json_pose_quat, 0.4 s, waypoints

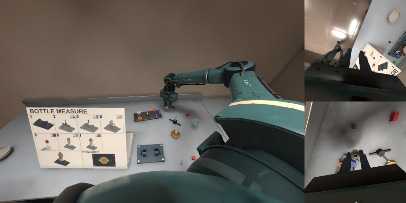R 466 -440 71, 0 -2 -100, -96 -28 1, 25. L 441 396 335, -1 0 -100, 93 -38 -1, 24. Base. Head -35 41. Camera 98 -48 569, 62 -43 -66, -57 -82 0
{"right": {"position": [0.466, -0.440, 0.071], "rotation": [0.009, 0.800, -0.600, 0.004], "gripper": 0.025}, "left": {"position": [0.441, 0.396, 0.335], "rotation": [0.002, -0.830, -0.558, 0.003], "gripper": 0.024}, "base": [0.000, 0.000, 0.000], "head": [-0.611, 0.717]}

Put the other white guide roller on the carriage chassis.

{"right": {"position": [0.468, -0.356, 0.066], "rotation": [0.005, 0.800, -0.600, 0.003], "gripper": 0.015}}
